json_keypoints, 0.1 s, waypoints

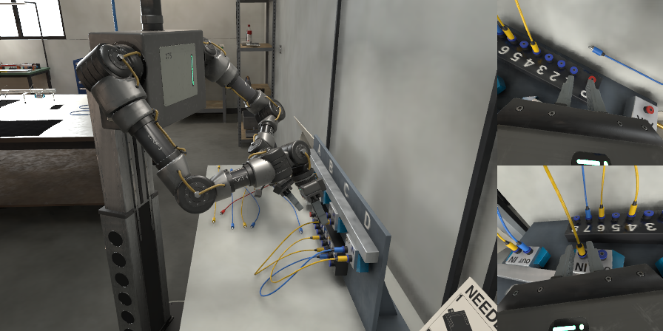R 604 -58 188, 47 -10 -88, -35 89 -29, 24. L 492 150 108, 67 2 -74, -35 89 -30, 24. Base. Camera 716 -1030 731, -31 88 -37, 94 33 0
{"right": {"points": [547.6, -45.5, 293.0, 611.9, -77.4, 194.3, 596.4, -38.1, 181.4]}, "left": {"points": [411.4, 147.9, 196.4, 484.6, 169.7, 101.2, 500.0, 130.4, 114.4]}, "base": [0.0, 0.0, 0.000]}

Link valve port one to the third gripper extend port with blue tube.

{"right": {"points": [539.7, -47.1, 312.3, 603.6, -78.6, 213.3, 588.0, -39.3, 200.6]}, "left": {"points": [411.5, 148.3, 196.6, 484.5, 169.8, 101.1, 500.0, 130.5, 114.4]}, "base": [0.4, 0.0, 0.000]}
